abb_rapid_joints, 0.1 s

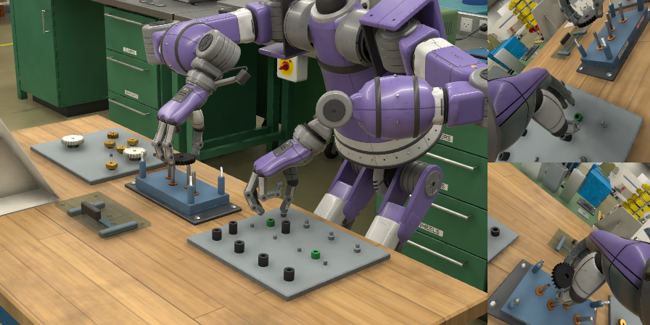R joints 111 17 -82 103 48 -92 80, 538 40 114, 1 0 -100, 100 2 1, 49, tips 15 13 124, 24 77 125, 6 77 125, -10 44 55. L joints 92 78 -73 124 68 -49 21, 468 239 53, 2 -1 -100, -87 50 -2, 31, tips 15 -24 125, 24 -70 126, 6 -70 125, -10 -40 66. Torso joints 404. Base. Camera 1408 1310 662, -59 -73 -34, -78 63 1
T_ROB_R: MoveAbsJ [111.5,17.5,-81.6,102.8,47.7,-92.0,79.8], vmax, fine, tool0;
T_ROB_R: g_MoveTo 48.8;
T_ROB_R: Set_thumb [14.8,13.4,124.2];
T_ROB_R: Set_index [23.6,77.3,125.5];
T_ROB_R: Set_middle [6.0,77.1,125.4];
T_ROB_R: Set_ring [-10.1,43.6,55.4];
T_ROB_L: MoveAbsJ [92.4,77.5,-73.4,123.5,67.8,-49.0,20.9], vmax, fine, tool0;
T_ROB_L: g_MoveTo 31.3;
T_ROB_L: Set_thumb [15.1,-23.6,124.6];
T_ROB_L: Set_index [23.7,-70.1,125.9];
T_ROB_L: Set_middle [6.2,-69.6,125.0];
T_ROB_L: Set_ring [-10.0,-40.3,65.8];
Set_torso [403.6];
Set_base [0.0,0.0,0.0];

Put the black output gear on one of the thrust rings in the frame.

T_ROB_R: MoveAbsJ [111.8,16.7,-83.0,102.5,47.1,-91.5,81.9], vmax, fine, tool0;
T_ROB_R: g_MoveTo 34.2;
T_ROB_R: Set_thumb [15.6,28.6,122.3];
T_ROB_R: Set_index [22.8,70.2,124.6];
T_ROB_R: Set_middle [5.9,69.8,124.2];
T_ROB_R: Set_ring [-10.1,43.7,55.4];
T_ROB_L: MoveAbsJ [92.6,77.6,-73.3,123.6,67.9,-49.1,20.8], vmax, fine, tool0;
T_ROB_L: g_MoveTo 31.6;
T_ROB_L: Set_thumb [15.3,-23.3,124.6];
T_ROB_L: Set_index [23.7,-70.3,125.9];
T_ROB_L: Set_middle [6.2,-70.2,125.1];
T_ROB_L: Set_ring [-10.0,-40.3,65.7];
Set_torso [402.6];
